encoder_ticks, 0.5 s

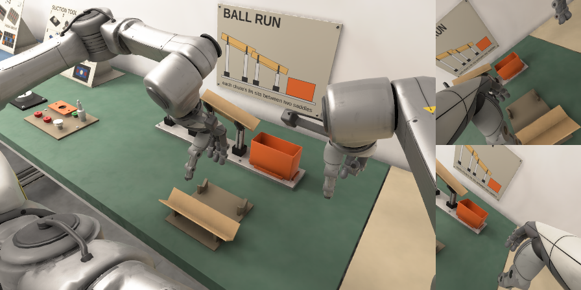R joints 80 106 -68 111 -86 61 -152, 528 -410 992, 0 0 -100, 100 3 0, 54, tips 13 16 134, 26 86 135, 7 86 135, -11 44 71. L joints 104 19 -68 96 -103 98 -81, 454 -156 944, -17 -1 -98, -98 -3 17, 87, tips 10 1 134, 25 -103 136, 6 -103 135, -11 -103 131. Torso joints 560. Base. Camera 41 -498 1387, 65 49 -58, 61 -79 1
2953,3249,1280,3314,1065,2737,315,54,13,16,134,26,86,135,7,86,135,-11,44,71,3233,2263,1274,3139,882,3159,1125,87,10,1,134,25,-103,136,6,-103,135,-11,-103,131,560,0,0,2048

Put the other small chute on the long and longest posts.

2953,3248,1280,3314,1064,2737,316,55,12,16,134,25,87,135,7,87,135,-11,44,71,3207,2212,1242,3201,845,3144,1235,87,10,1,134,25,-102,136,6,-103,135,-11,-103,131,560,0,0,2048
